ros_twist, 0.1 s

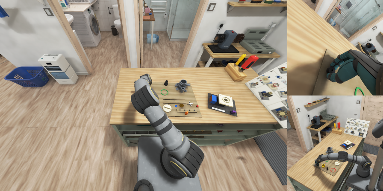R 604 119 23, 0 0 -100, 93 -37 0, 20, tips 13 22 104, 20 54 106, 5 54 106. Base. Head 0 53. Camera 14 159 678, 60 0 -80, 0 -100 0

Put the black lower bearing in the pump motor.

twist: {linear: {x: 0.000, y: -0.001, z: 0.018}, angular: {x: 0.00, y: 0.00, z: 0.00}}
gripper: {position: 0.004}
thumb: {thumb_x: -0.001, thumb_y: 0.022, thumb_z: -0.007}
index: {index_x: 0.002, index_y: 0.021, index_z: -0.007}
middle: {middle_x: 0.000, middle_y: 0.017, middle_z: -0.006}
cmd_vel: {linear: {x: 0.000, y: 0.000}, angular: {z: 0.00}}
head: {pan: 0.00, tilt: 0.00}
